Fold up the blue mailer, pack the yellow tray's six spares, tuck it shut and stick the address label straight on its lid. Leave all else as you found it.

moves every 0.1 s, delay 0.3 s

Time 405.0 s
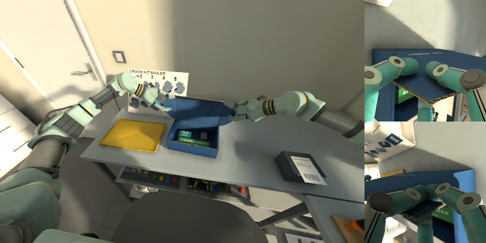C542 R559596368442562553521574436000t500495646i506504646m491505645e628561276 L481597388576563518550427546015t500509647i516491646m482490647e400573320 E509542

R485500491487527511500 L508499485484474497500t500485490i481511487m520513486
R484500492487527512500 L511500485482474495500t500484489i479512483m521515484
R483500494487526515500 L513500486482474493500m520515484
R483501496488525517500 L514501488481474491500i478512483m520516484
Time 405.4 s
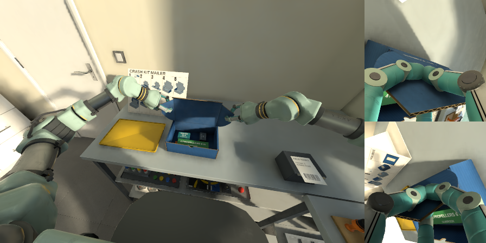C542 R555597365457567560494565424000t500495645i506503646m492506645e628556276 L482597384567567532532435569000t500502643i508496642m491492643e395573316 E509542

R484502497488525519500e490508513 L515501490481475490500
R484502498488524519500 L516501491480476489500
R486503499489522518500m530483475 L516501493482478489500
R487502500490518516500m530482474 L515500494484481490500
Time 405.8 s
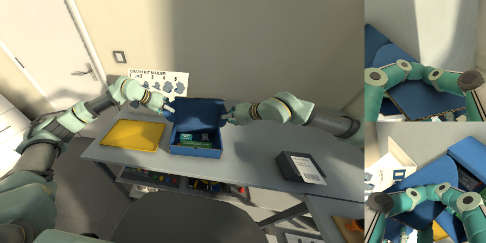C542 R551596363465569563459550423000t500495645i506503646m490506646e626557280 L485597380562569538502450587000t500502643i508496642m492492642e395574316 E509542

R490503500494511511500 L512500496490488493500m520518483
Lt500483489
R493503498498500503500
L508500497498501499500
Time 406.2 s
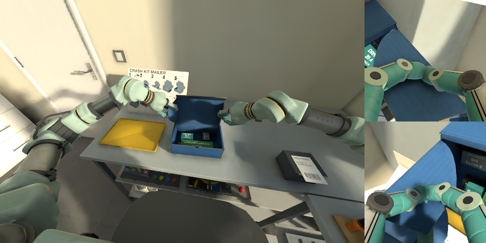C542 R548595364469569565432531434001t500495645i506503646m488508648e624558283 L488596379560569540473470592000t500502643i509497642m492492643e397576317 E509542

hold
hold
R498502497501490497500 L506500498504507502500
R502502497503483491500 L504500498509513506500
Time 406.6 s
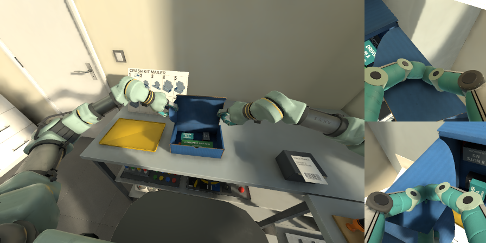C542 R548595364469569566428529436001t500495645i506502646m488508648e623559284 L488596379559569541470472591000t500503643i509498642m492492644e397576317 E509542

R507502497506476486500 L502500500515521509500t500483488
R511501498507472484500 L500499501519526510500
R514500500508470485500 L499499502521529510500
R516500503508470486500 L498498503522529510500
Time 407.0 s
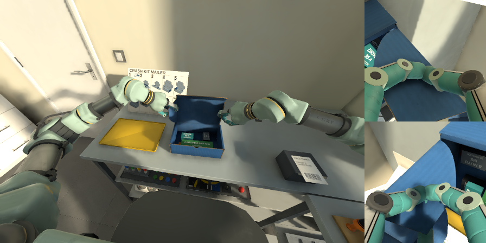C542 R549595363468570564437535431001t500495645i505503645m488507648e624558283 L488596379560569541478465591000t500503643i508497642m491493644e397576317 E509542

R516499505509472488500 L498498504521528509500
R515499506509475490500 L497498504520526508500
R512499506508478493500 L497498504516523506500
R510499506506483495500m529484476 L497498504513520504500t500484489i481511485m519514484
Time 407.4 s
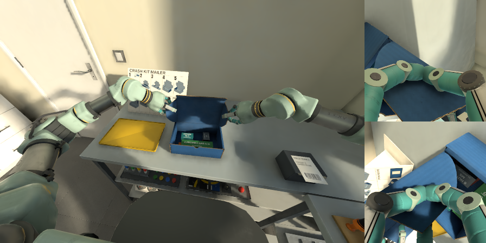C542 R554595364460571559470551419000t500495645i505503645m490505647e626556279 L487596380564567537512443582000t500503643i507496642m491494644e395574317 E509542

R506499504504489498500 L498498503508513502500t500489493i487508491m515509489
Lt500492496i491506495m512507493
Rt500520487i475486479m526485480 L499498500t500496498i494504497m509505496
Rt500522485i473484476m528484477 L499498499t500506501i501500501m502501500
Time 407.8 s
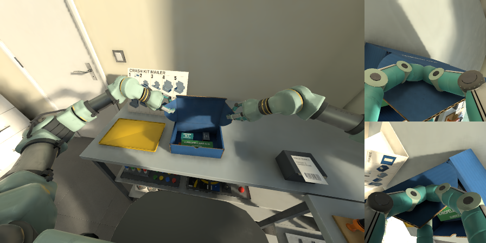C542 R558595366453569554495559420000t500495645i505503645m491505646e628556277 L486596381569565532536431563000t500503643i507495642m490495644e394573316 E509542

Rt500518489i478487483m523487483 L496498499t500512502i506497503m497498502
Rt500516490i480489485m521488485 L492498498t500513503i506496503m496497502
L489499497t500510502m496497502
L487499495t500503501m498498501
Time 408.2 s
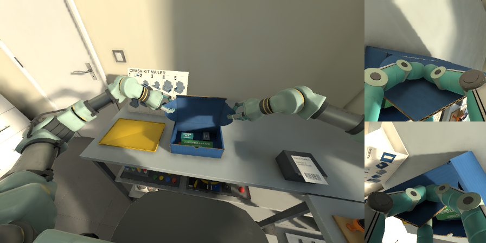C542 R558595366451569554497560420000t500495645i505503645m491505646e628556277 L485595382570565531538430561004t500507644i509496644m489494645e394573316 E509542

L488499495
L489499496
L493499497m501500500
hold
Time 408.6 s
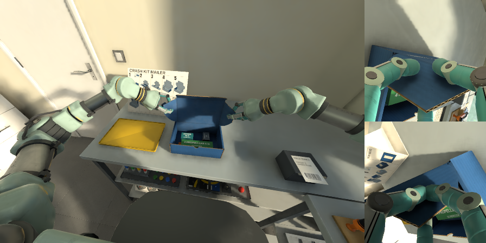C542 R558595366451569554497560420000t500495645i505503645m491505646e628556277 L482595381570565531538430561018t500518647i514492646m485491647e392573315 E509542

hold
hold
L502499497499497500500t500497499i498501499m503502499
L504498495498494501500t500490496i489506495m511507494
L504498494498494501500t500495500i496502500m504503500
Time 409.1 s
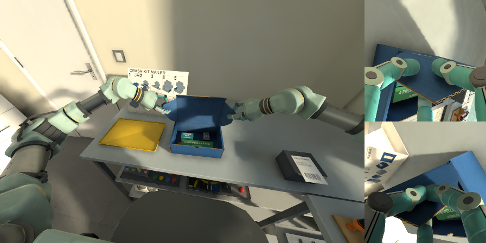C542 R558595366451569554497560420000t500495645i505503645m491505646e628556277 L480595380570565531538430561018t500517647i514492646m486491647e390573313 E509542

Rt500519488i478487482m524487482 L503498496t500498501m499500501
Rt500516490i480488485m521488485 Lt500498502i505497502m496498502
Lt500496501
Lt500495500
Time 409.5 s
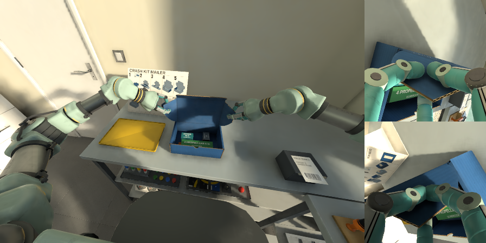C542 R558595366451569554497560420000t500495645i505503645m491505646e628556277 L480595379567566534535432564006t500511646i509495645m490494646e390573313 E509542

R499499498500501500500 L500499498500499500500t500495499i499500500m501501500
R494499496496509503500 L502499495497494500500t500490494i486508493m514508493
R489500493492518507500 L504499491494488499500t500482488i475514484m525515483
R484500492488525512500e494498508 L506498488491484498500
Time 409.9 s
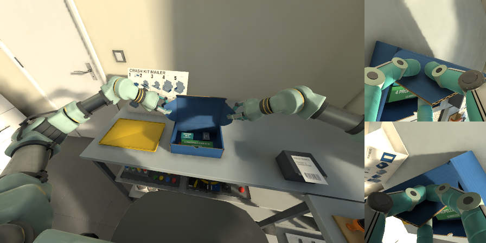C542 R558595366451569554497560420000t500495645i505503645m491505646e628556277 L481595379567566534535432564009t500508647i513492646m487492647e390572313 E509542

R482500493487526515500t500519488i477487481m524487482e494499510 L508498487489481497500t500483489i481512486m523514483
R482500495487525516500t500521486i474486478m526485479e492503511 L510498487488479496500t500481487i479513483m525516480e506500505
R483500497488523516500t500523484i472485475m529483475e492505511 L513498488486477494500t500479485i477515480m527517477
R486500498490519514500e492508510 L515499488485477492500e510503507
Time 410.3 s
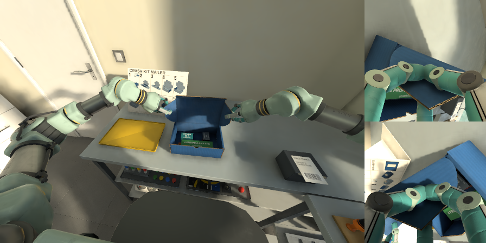C542 R555595364457570557475551418000t500495645i506502646m491505646e628555278 L482595377563568538525436573000t500504645i506496644m491494646e390572313 E509542

R488500499492515512500e493507509 L516499489485478490500e514508508
R490500499494511509500 L518499490485479489500e515509508
R492501499495507507500 L519500492485479488500
R493501498497504505500 L519500493485480488500m528518476
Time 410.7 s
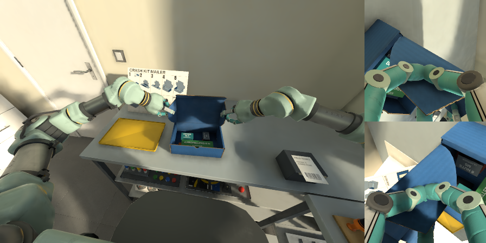C542 R551595364460570559446534423000t500495645i507502646m490507647e626556280 L485595374557570543498449586000t500504645i506496644m491493646e392572315 E509542

R494501498497501504500 L517500494486482488500
L514500495490488492500
R495501498499499502500m531481473
L508500497
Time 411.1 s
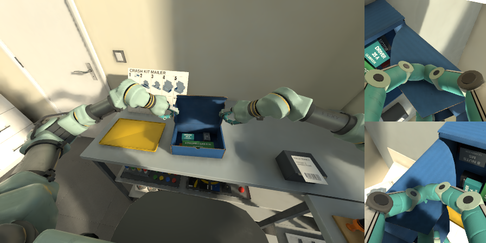C542 R550595364462570560436526428001t500495645i506502645m489508648e625557282 L489595372554570546468466589000t500504644i506496643m490492647e396575317 E509542

hold
hold
R496502495500495501500 L507502493499500498500
R497504492501494502500 L508504488499497496500
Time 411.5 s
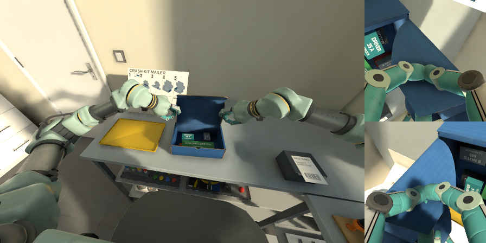C542 R550595364462570560434525429001t500495645i506502645m489508648e625557282 L490595372553571547458473587001t500504644i506496643m489491648e398577318 E509542

R497508486502494503500 L507507481500497495500
R496512481503495504500 L505511478501500495500
R495517478504496504500 L504516476502503495500
R494521477505496505500 L503520476503504495500
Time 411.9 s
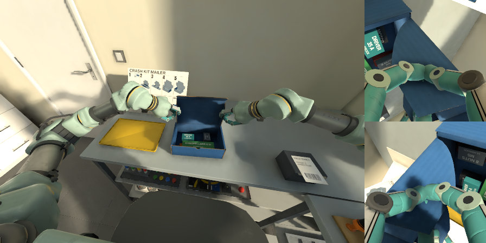C542 R550595363460570560436526428001t500495645i506502645m489508648e625558281 L490596370552569550455473585001t500504644i506497643m490491648e398577317 E509542

R494524478504495506500t500522485i472485476 L503523477503505494500
R495527480504494507500 L503525479502506493500
R495528483504492506500 L502527481502508493500
R496528485504492505500 L502527484503509494500
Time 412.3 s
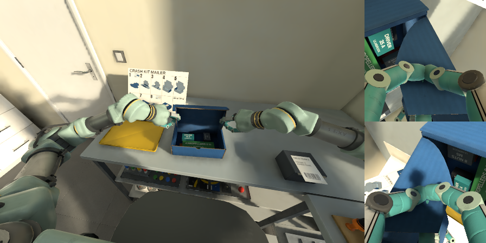C542 R550600357456564563437528428001t500495645i506502645m489509648e629563276 L490600364555565553453472584001t500504644i506497643m490490648e394583314 E509542

R497526489505491503500 L502526488504510496500
R498524491505490502500e503510490 L502523491504511497500e490511484
R499519494505489500500 L502519494504511499500e493505489
R499515496504490498500 L502515496504511501500e493501493
